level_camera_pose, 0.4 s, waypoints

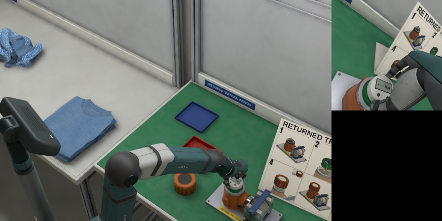R 182 1426 1059, -1 100 1, 85 0 52, 33, tips 15 14 124, 15 79 125, 6 45 63. Base. Camera 1570, -3 71 71, 100 5 0
R546857515499600501585500552033t500500500i500500500m500500500 B500500500

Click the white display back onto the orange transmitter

R545858515499600501585501552018t500506499i500493499m500500501
